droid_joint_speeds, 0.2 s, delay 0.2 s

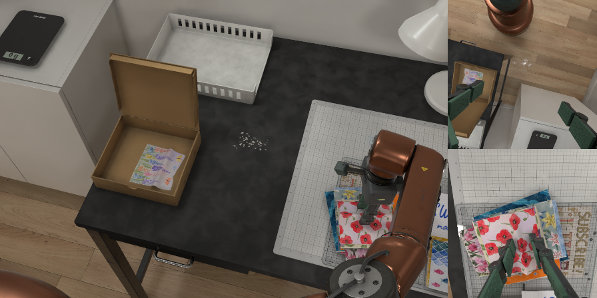R joints 85 76 -96 52 -67 74 -114, 665 -557 802, 0 0 -100, 97 25 0, 31. L joints 137 80 -89 105 129 -105 56, 520 280 1182, 0 0 -100, 0 100 0, 138. Torso joints 274. Camera 59 -431 1926, 52 19 -83, 28 -96 -5

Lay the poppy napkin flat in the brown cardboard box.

[0.00, -0.10, 0.01, -0.15, 0.02, 0.04, -0.04, 0.89, 0.00, 0.00, 0.00, 0.00, 0.00, 0.00, 0.00, 0.00, 0.000]
